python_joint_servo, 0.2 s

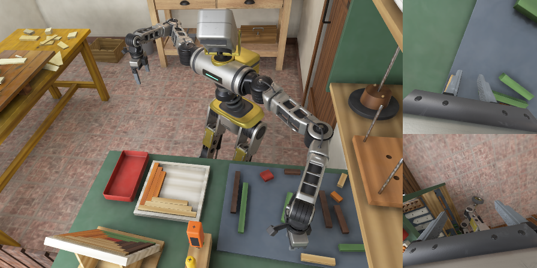R joints 90 120 -76 131 -81 101 -108, 198 -453 175, 0 0 -100, -87 -50 0, 110. L joints 73 80 -79 62 -90 84 -62, 382 620 64, 0 0 -100, -70 -72 1, 36. Torso joints 428. Base. Camera 828 750 1049, -44 -53 -72, -71 70 -8
right.servo_j([1.575, 2.092, -1.325, 2.279, -1.407, 1.763, -1.891])
right.gripper.move(0.110)
left.servo_j([1.278, 1.402, -1.383, 1.091, -1.564, 1.464, -1.086])
left.gripper.move(0.036)
torso.move(0.428)
base.move(0.000, 0.000, 0.000)

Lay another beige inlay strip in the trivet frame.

right.servo_j([1.576, 2.091, -1.321, 2.278, -1.405, 1.768, -1.890])
left.servo_j([1.374, 1.354, -1.506, 0.848, -1.520, 1.450, -1.402])
torso.move(0.426)
